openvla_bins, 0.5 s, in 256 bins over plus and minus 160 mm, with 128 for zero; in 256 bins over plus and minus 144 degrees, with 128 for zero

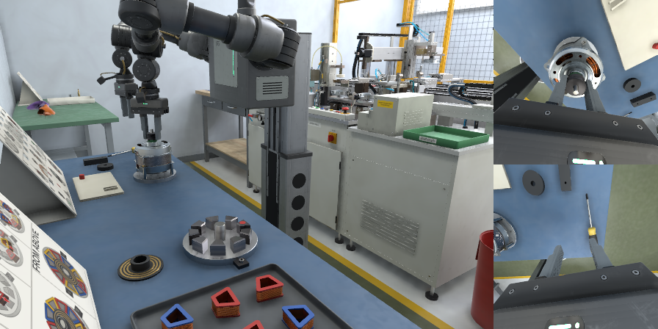R -464 -197 1379, 1 96 29, -64 -22 74, 50. L -310 -95 1154, 0 96 30, -97 -7 24, 33. Base. Camera 390, -1 -95 -30

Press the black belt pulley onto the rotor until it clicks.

128 128 128 128 128 128 116 128 121 125 128 128 128 1 128 128 128
